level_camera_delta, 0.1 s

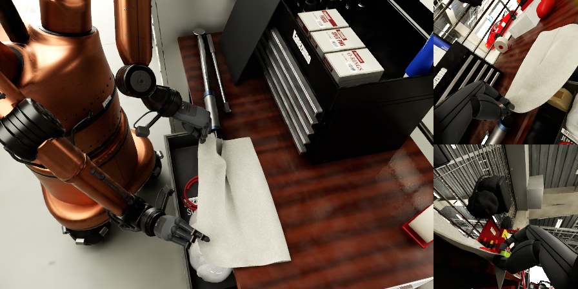R -20 681 257, 92 22 -33, 8 -92 -39, 8, tips 13 24 104, 13 52 105, 5 36 62, -8 34 55. L -31 626 483, 15 99 1, -98 15 9, 0, tips 6 -39 103, 15 -40 104, 5 -38 53, -8 -37 47. Camera 1417, 1 80 60, 100 -1 0

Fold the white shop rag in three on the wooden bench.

R498501500496499502501t500499500i499502500m500500501r500500501 Lt508489497i502510496m500500500r500500500
